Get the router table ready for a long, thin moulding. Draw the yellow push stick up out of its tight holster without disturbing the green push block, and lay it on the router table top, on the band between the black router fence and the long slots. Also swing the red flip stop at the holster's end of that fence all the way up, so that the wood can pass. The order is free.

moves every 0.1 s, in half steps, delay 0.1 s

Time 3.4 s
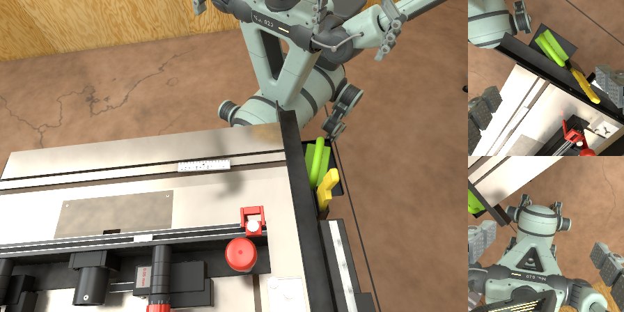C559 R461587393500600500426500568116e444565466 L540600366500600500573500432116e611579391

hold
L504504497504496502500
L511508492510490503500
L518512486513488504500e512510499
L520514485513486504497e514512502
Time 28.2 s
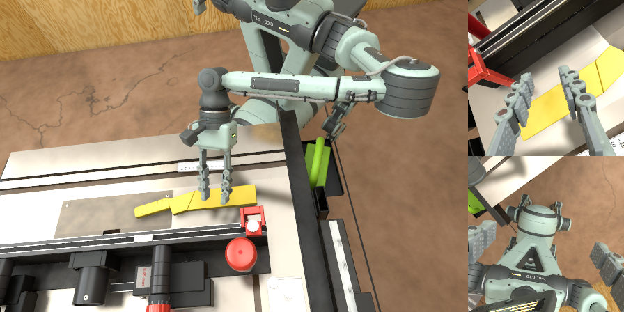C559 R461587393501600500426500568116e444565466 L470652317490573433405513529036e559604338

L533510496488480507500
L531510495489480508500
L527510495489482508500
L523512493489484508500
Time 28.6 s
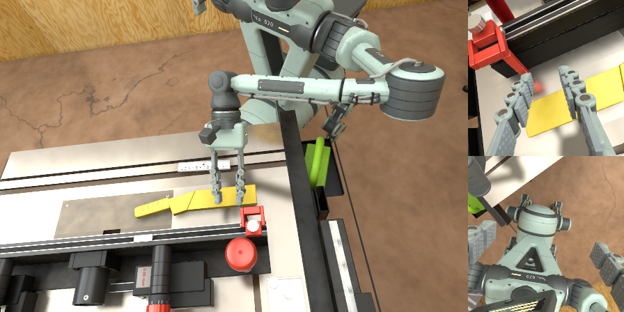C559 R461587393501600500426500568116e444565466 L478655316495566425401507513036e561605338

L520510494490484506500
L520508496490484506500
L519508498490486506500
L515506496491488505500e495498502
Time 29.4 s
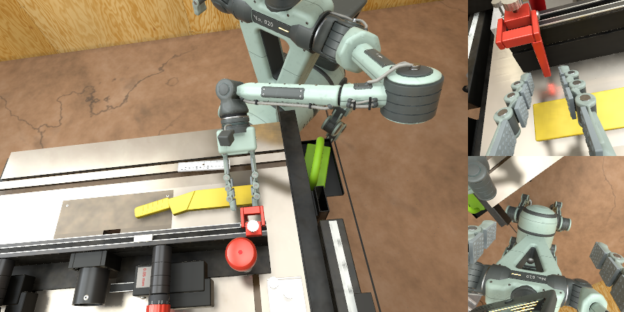C559 R461587393500600500426500568116e444565466 L485658314504557418400500496036e561606337

hold
L499502497500500500497
L502504492500500500495
L502508487
L501512485
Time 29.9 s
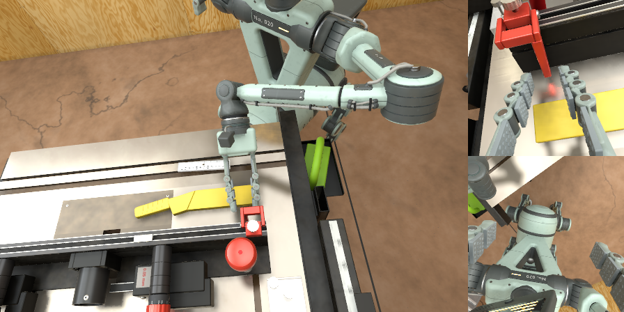C559 R461587393500600500426500568116e444565466 L485659313504557418400501496035e562606337

L500514482500500500497
L501514480500500500494
L501512480
L500510482
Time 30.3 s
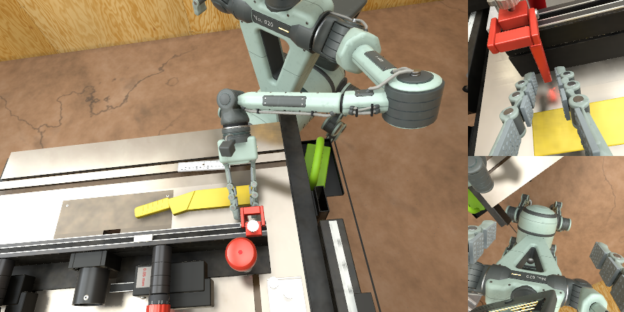C559 R461587393500600500426500568116e444565466 L485661309504557418400501496025e562608336

L500510487
L502508492
hold
hold
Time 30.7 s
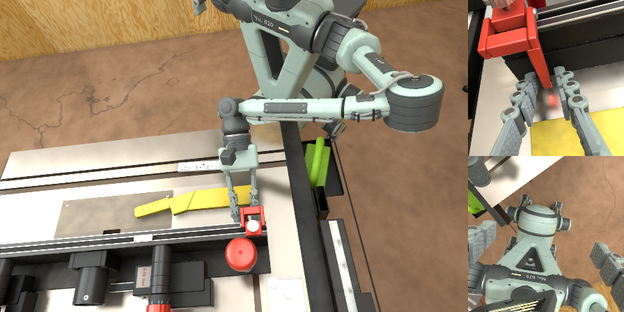C559 R461587393500600500426500568116e444565466 L485663306504557418400501496025e563610335

L500500500500500500484
hold
hold
hold
hold
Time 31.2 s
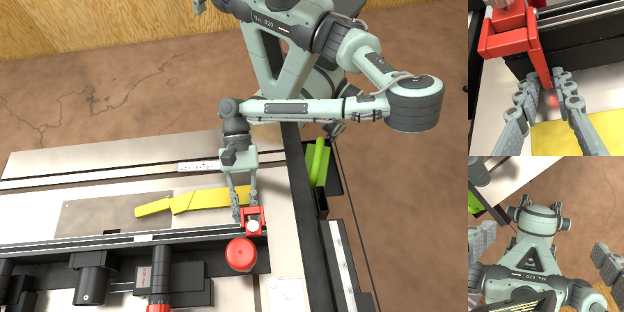C559 R461587393500600500426500568116e444565466 L485664306504557418400501496016e563610335

hold
hold
L500500500500500500496
hold
hold
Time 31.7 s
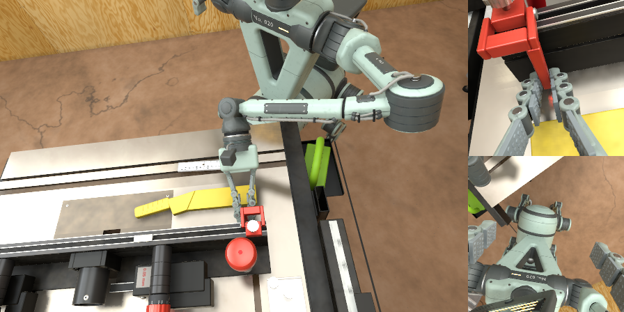C559 R460587393500600500426500568116e444565466 L485664306504557418400500496012e563610335

L501498503502500501500
L501494507506500501500
L499492511506500501500
L498490513506500501500
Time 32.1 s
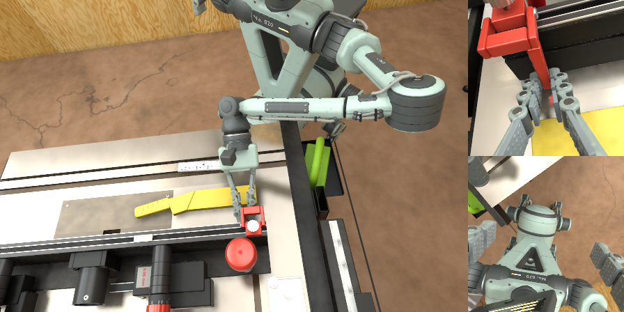C559 R460587393500600500426500568116e444565466 L485663307503560420400500496012e564610336

L499488515507500499500
L498484517509500500500
L498482517508500502500
L498480514508500502500
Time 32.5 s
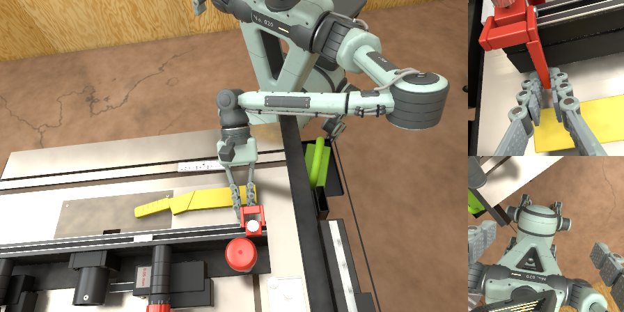C559 R460587393500600500426500568116e444565466 L485661310504566425400501496012e564609336

L498478513509500500500
L499476511509500500500
L500474509508500502500
L501472507508500502500
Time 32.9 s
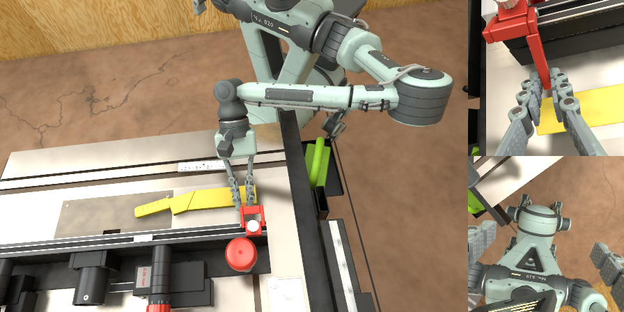C559 R460587393501600500426500568116e444565466 L485657314503573432400501496012e565607337

L500470504508500502500e505484509
L499470502507500499500
L500470500507500499500
L501470498508500502500
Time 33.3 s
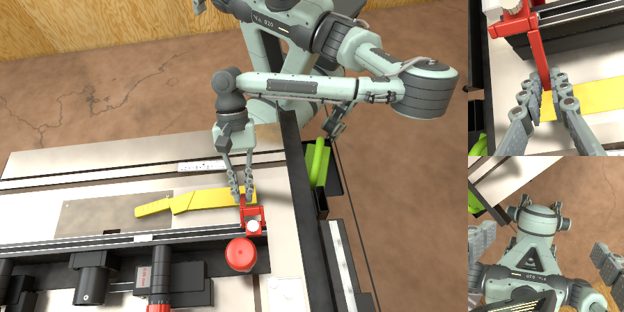C559 R461587393501600500426500568116e444565466 L485652316503579439400501496012e566605338

L501472498508500502500
L502474496506500501500
L501476494504500500500
L501476494504500500500
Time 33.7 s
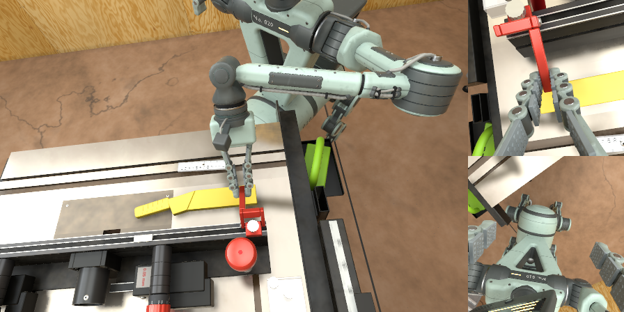C559 R460587393500600500426500568116e444565466 L485646317502584446400500496012e567604339

L500480491504500500500
L501484489504500500500
L501486489504500500500
L501490489
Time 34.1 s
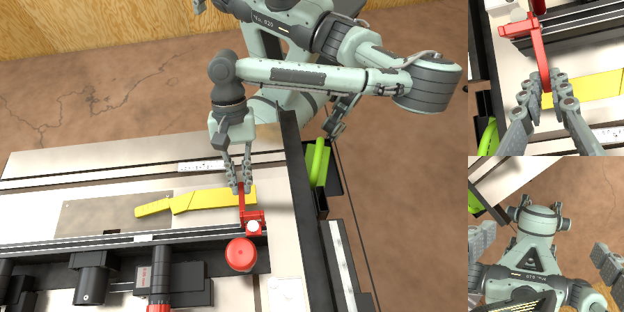C559 R461587393500600500426500568116e444565466 L485642317502587452400500496012e567603339

L502496492500500500500
hold
hold
hold
L501498494500500500508
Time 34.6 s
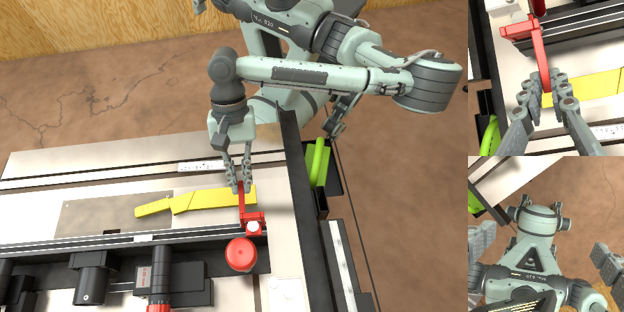C559 R461587393500600500426500568116e444565466 L485641316502588453400500496012e567603339

L501492494503500499500
L502488492504498500500
L502488492504500500500
L502488492506500501500
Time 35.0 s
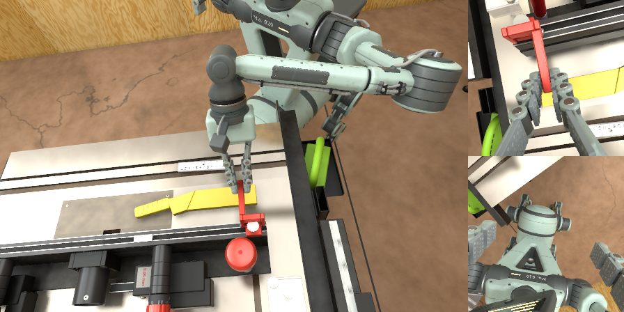C559 R460587393500600500426500568116e444565466 L485638315502590456400500496012e567602339

L503488490507500499500
L503490490505500498500
L502492492504498500500
hold
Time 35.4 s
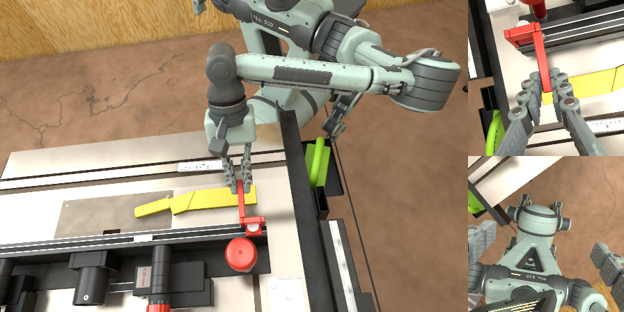C559 R460587393500600500426500568116e444565466 L485636314501592461400500496012e566602339

L502502496
hold
hold
L503498495503500499500
L502492492504500500500
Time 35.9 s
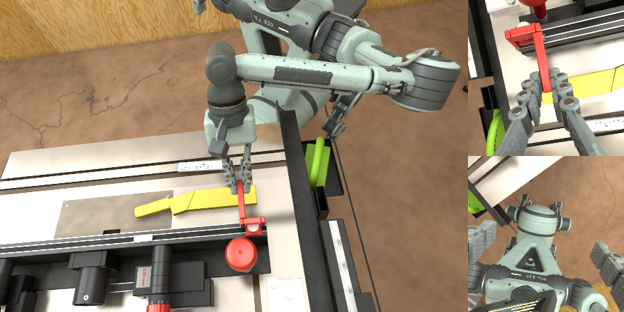C559 R460587393500600500426500568116e444565466 L485635314501592462400500496012e566602339

L501490489505500498500
L502490487505500498500
L500490487506500501500
L502490487506500501500
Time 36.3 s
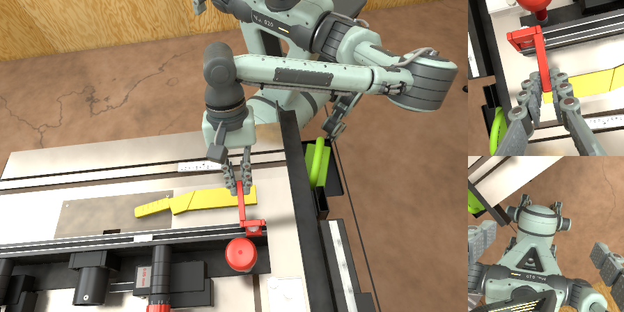C559 R460587393500600500426500568116e444565466 L485633312502594466400501496012e564602339

L502492487506500501500e496490505
L501494489504500500500e497486507
L502496492e498492504
L500498496500500500500e499496502
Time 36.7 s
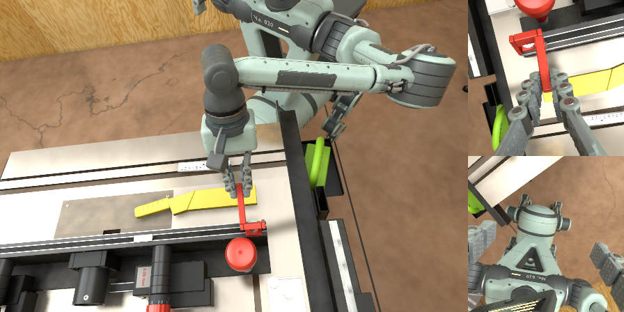C559 R461587393500600500426500568116e444565466 L485631310501596471400500496012e564600340

hold
hold
L500498496
L503494490
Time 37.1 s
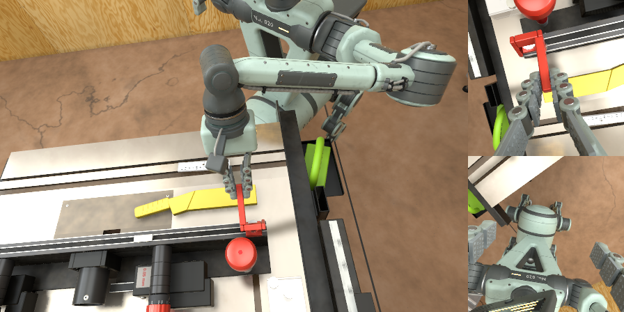C559 R461587393500600500426500568116e444565466 L485631309501596471400500496012e563600341

L502490486502500501500
L502488481503500499500
L501488479
L502490477500500500500
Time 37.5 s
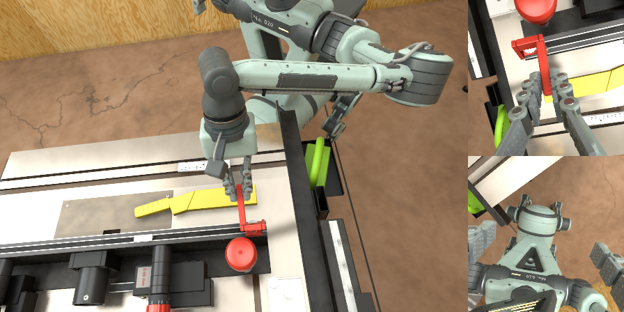C559 R460587393500600500426500568116e444565466 L485629307502596474400501496012e562599341

L502490477
L503492479
L502494486
hold
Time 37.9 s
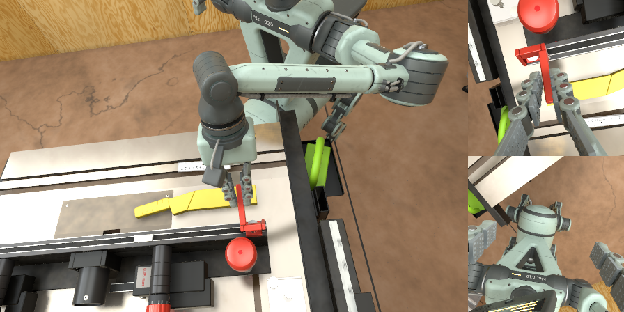C559 R460587393500600500426500568116e444565466 L485628304502597474400501497012e561599341

hold
hold
hold
hold
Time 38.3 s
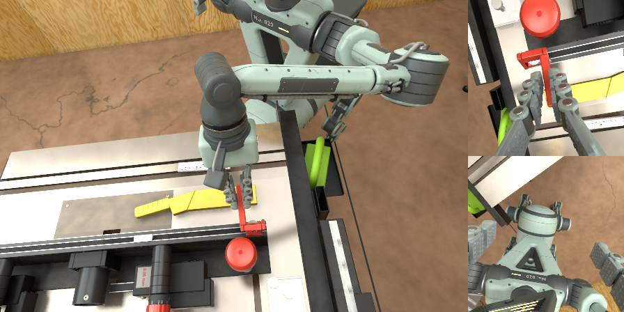C559 R461587393500600500426500568116e444565466 L486627303502597474400501496010e561599341

L500498500
L500490500500500500504
L501478503500500500512e497482510
L502470505e498470519
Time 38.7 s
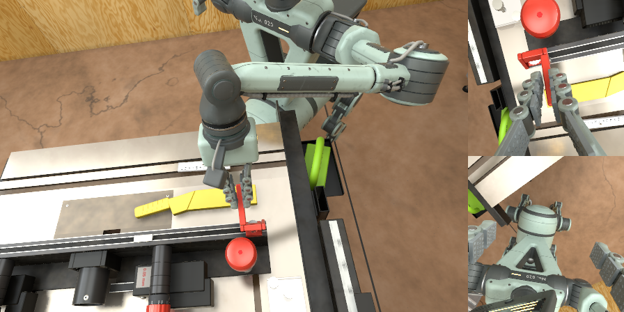C559 R461587393500600500426500568116e444565466 L486626303502597474400501496010e560599341

L504466506500500500525e497468521
L505464507e498474517
L508462511500500500532e500474518
L512460512e504470524
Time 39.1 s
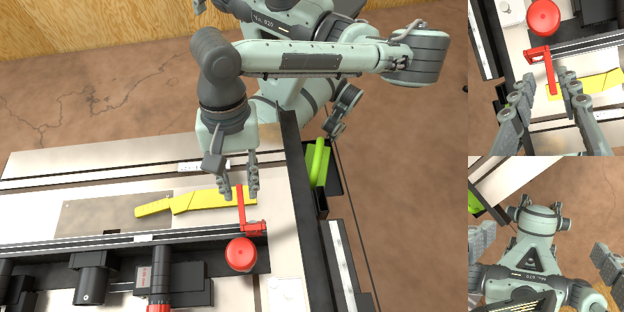C559 R461587393500600500426500568116e444565466 L487618304502597474400501496037e560592345

L515458516500500500522e506468525
L517460519e510476520
L523464522500500500527
L528470525
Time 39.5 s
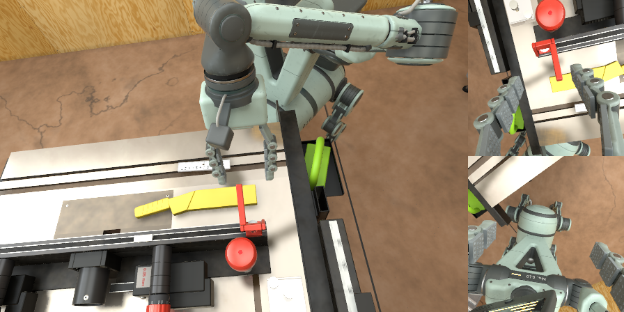C559 R461587393501600500426500568116e444565466 L490609308502597474400501496069e561586350

L533472529500500500524
L534476530
L535476533500500500523
L537482533
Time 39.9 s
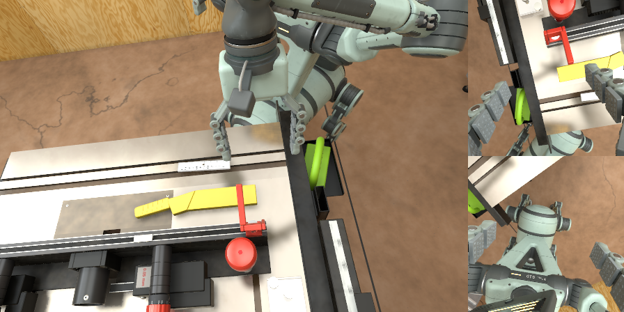C559 R461587393501600500426500568116e444565466 L498603315501596474400500496099e567585352

L537486533501500498514
L536488531e533494514
L534492527e533490518
L530494525e531492519
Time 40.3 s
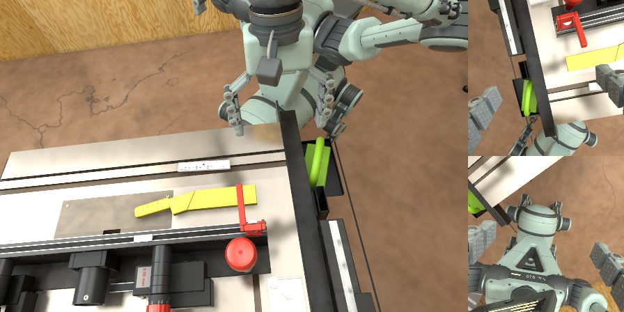C559 R461587393501600500426500568116e444565466 L506600322502596473400501496116e575584354

L525496523e525494517
L514498513
hold
L500500500
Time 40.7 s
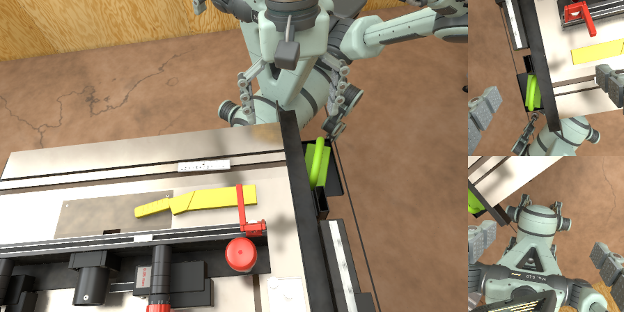C559 R461587393501600500426500568116e444565466 L510599325502596473400501496116e581583357

hold
hold
hold
hold
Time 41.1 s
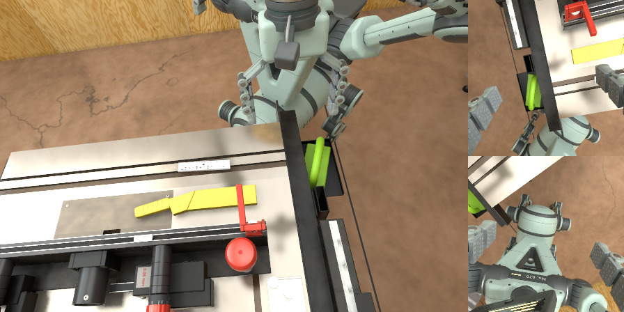C559 R461587393500600500426500568116e444565466 L510599326502596474400501496116e581583357

hold
hold
hold
hold
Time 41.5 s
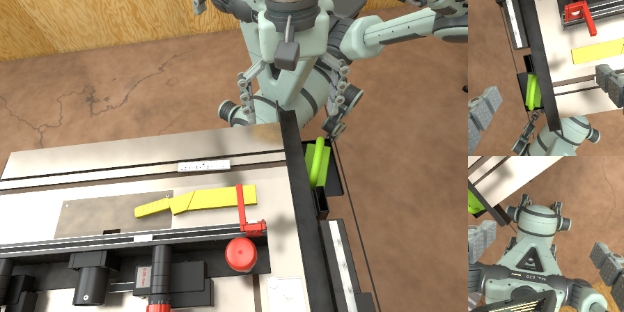C559 R461587393500600500426500568116e444565466 L510599325502596474400501496116e581583357

hold
hold
hold
hold
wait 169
done
